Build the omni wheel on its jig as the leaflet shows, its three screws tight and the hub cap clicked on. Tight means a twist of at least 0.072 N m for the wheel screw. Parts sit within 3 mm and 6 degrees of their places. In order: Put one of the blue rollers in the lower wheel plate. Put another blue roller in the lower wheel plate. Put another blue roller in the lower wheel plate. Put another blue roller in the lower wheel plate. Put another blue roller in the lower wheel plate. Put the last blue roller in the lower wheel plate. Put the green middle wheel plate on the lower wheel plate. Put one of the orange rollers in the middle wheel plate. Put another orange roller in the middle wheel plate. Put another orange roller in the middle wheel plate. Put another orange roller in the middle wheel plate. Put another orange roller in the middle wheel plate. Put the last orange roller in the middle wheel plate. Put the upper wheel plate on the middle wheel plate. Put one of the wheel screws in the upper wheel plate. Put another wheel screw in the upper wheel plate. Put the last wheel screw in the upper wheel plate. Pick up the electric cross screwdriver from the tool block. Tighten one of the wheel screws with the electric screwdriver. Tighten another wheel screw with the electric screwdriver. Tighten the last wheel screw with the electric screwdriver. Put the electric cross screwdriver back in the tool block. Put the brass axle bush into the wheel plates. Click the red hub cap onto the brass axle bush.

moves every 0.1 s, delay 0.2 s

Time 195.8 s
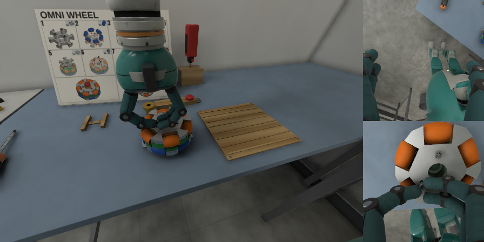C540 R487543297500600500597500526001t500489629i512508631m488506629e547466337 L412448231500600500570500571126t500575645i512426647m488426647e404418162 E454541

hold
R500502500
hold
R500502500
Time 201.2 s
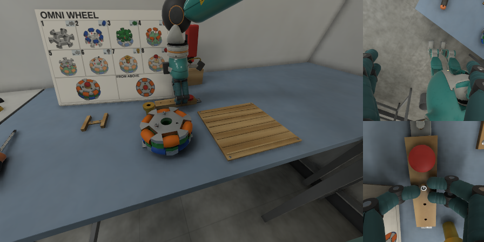C540 R497557346500600501526501403008t500487629i512512630m488512630e565468337 L412448231500600500570500571126t500575645i512426647m488426647e404418162 E454541

Rt500499500i500500501m500495500
Rt500499500i500499500m500498500
Rt500501499i500499499m500500499
hold
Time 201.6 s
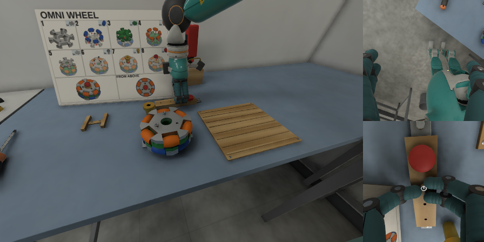C540 R497557346500600501526501403002t500489629i512509631m488507630e565468337 L412448231500600500570500571126t500575645i512426647m488426647e404418162 E454541

Rt500503499i500498500
Ri500498500
Rt500501500
hold
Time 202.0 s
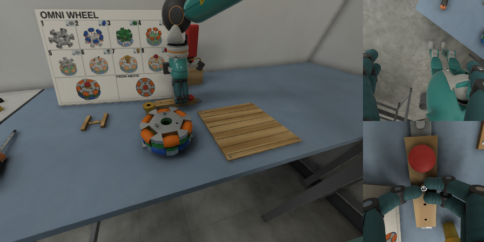C540 R497557346500600501526501403001t500490629i512509630m488507629e565468337 L412448231500600500570500571126t500575645i512426647m488426647e404418162 E454541

hold
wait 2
R500500500i500499500
Ri500499500
Rt500498500i500502500m500502500
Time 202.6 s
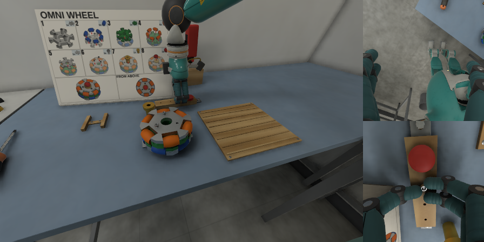C540 R497557346500600501526501403001t500490629i512508630m488507629e565468337 L412448231500600500570500571126t500575645i512426647m488426647e404418162 E454541

Rt500497500i500503500m500503500
Rt500496500i500505500m500505500
Rt500493500i500508500m500508500
Rm500507501
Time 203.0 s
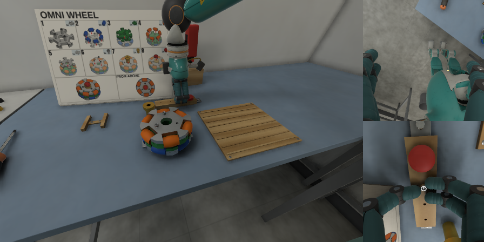C540 R497557346500600501526501403005t500487629i512510630m488509629e565468337 L412448231500600500570500571126t500575645i512426647m488426647e404418162 E454541

Ri500504500
hold
Rt500500501
Rt500506500i500496500m500496500
hold
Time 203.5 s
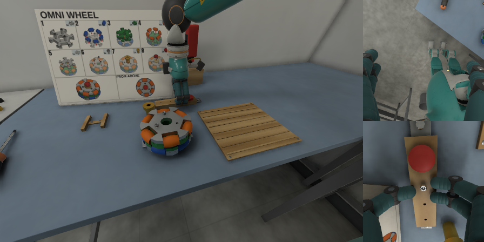C540 R497557346500600501526501403018t500481629i512517630m488516630e565468337 L412448231500600500570500571126t500575645i512426647m488426647e404418162 E454541

Rt500505500i500495500m500495500
R500501500t500503500i500495500m500495500
Rt500503500i500495500m500496500
Rt500503500i500495500m500495500
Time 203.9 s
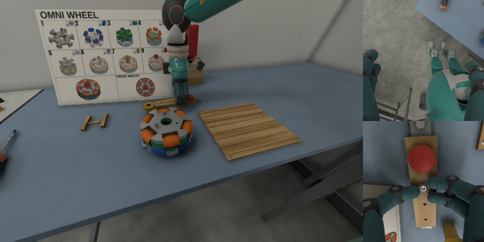C540 R497557346500600501526501403008t500487629i512513630m488512630e565468337 L412448231500600500570500571126t500575645i512426647m488426647e404418162 E454541

Rt500503500i500495500m500496500
Rt500499500i500501500m500496500
Rt500500499i500499499m500500499
Rt500501499
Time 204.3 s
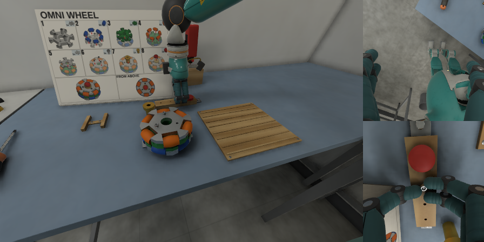C540 R497557346500600501526501403001t500489630i512508631m488507630e565468337 L412448231500600500570500571126t500575645i512426647m488426647e404418162 E454541

Ri500498500m500501500
Rt500502500
hold
hold
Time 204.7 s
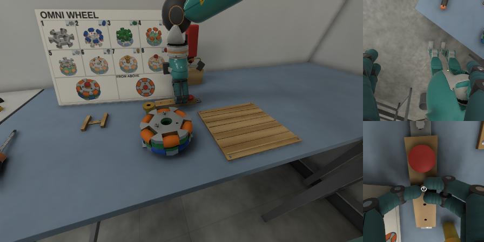C540 R497557346500600501526501403001t500489629i512509630m488507630e565468337 L412448231500600500570500571126t500575645i512426647m488426647e404418162 E454541

hold
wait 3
R500497500
R500493500
R499489500
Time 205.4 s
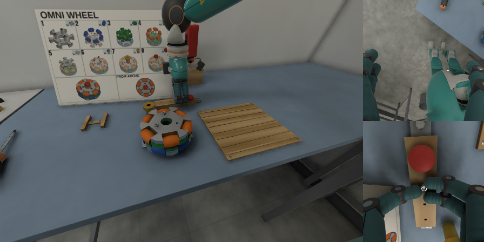C540 R497557346500600501526501403001t500490629i512509630m488507630e565468337 L412448231500600500570500571126t500575645i512426647m488426647e404418162 E454541

R499486500
R500477499
R501468496500501500500
R500467482499503500500
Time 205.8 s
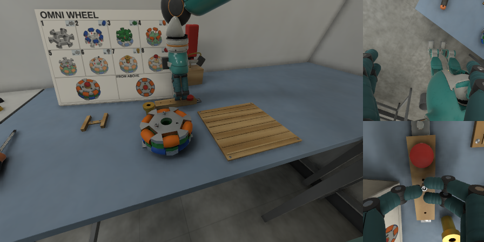C540 R497553346500600501526501403001t500490629i512509631m488507630e566466337 L412448231500600500570500571126t500575645i512426647m488426647e404418162 E454541

R500472468499506500500i500497498m500499500
R499484457500507500500
R499495452500508500500
R499501450499509500500e491500501
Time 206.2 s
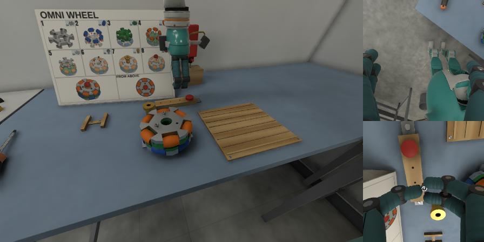C540 R497539338500600500521500402001t500490629i512509631m488507630e569460336 L412448231500600500570500571126t500575645i512426647m488426647e404418162 E454541

R500501449499509500500
R500500451500508500500
R499502455499507499500
R499505467499506499500
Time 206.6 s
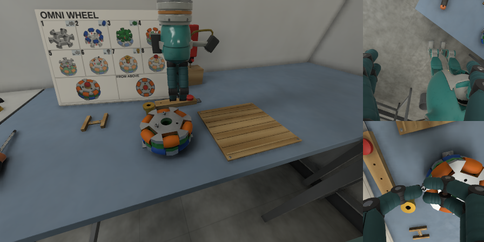C540 R497538316499600501509501400000t500490629i512508630m488506630e566460337 L412448231500600500570500571126t500575645i512426647m488426647e404418162 E454541

R500508480500504500500
R501506491
R500502498499500500500
hold
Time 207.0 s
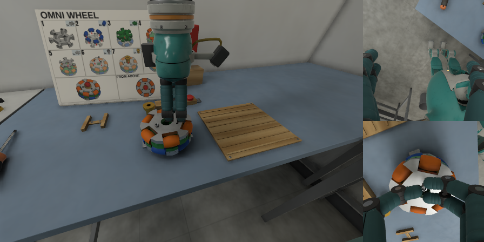C540 R497540302500600501500501400000t500490629i512508630m488506630e559463337 L412448231500600500570500571126t500575645i512426647m488426647e404418162 E454541

hold
R500503501
R500506501
R500507501
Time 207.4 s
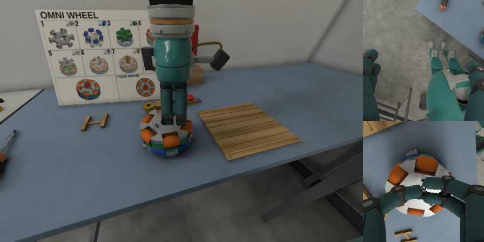C540 R496541301500600500500500400000t500490629i512508630m488506630e559464337 L412448231500600500570500571126t500575645i512426647m488426647e404418162 E454541

R499505500
hold
R500501500
hold
